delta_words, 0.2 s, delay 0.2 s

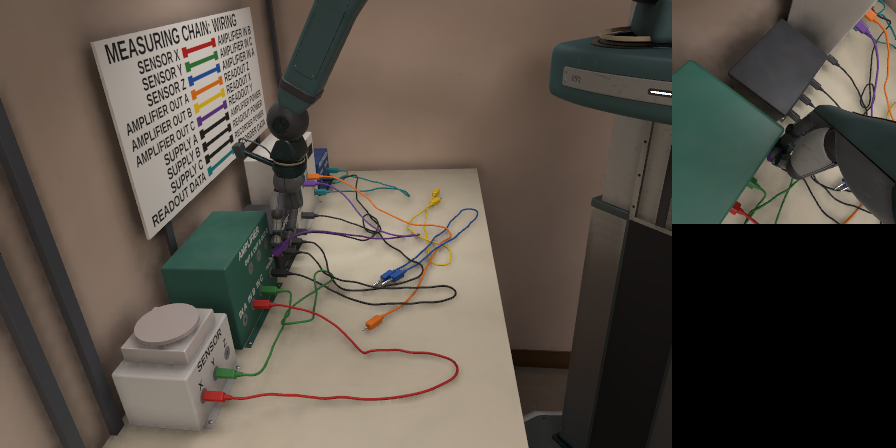R -154 454 875, -24 80 -56, 14 60 79, 0, tips 15 43 122, 24 48 123, 6 63 127. Base. Camera 567, -4 44 90, 100 9 0

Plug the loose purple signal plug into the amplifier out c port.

R right 36 near 2 tipaway 1 ccw 4 tipleft 1t503529484i496491496m499475487 B500500500
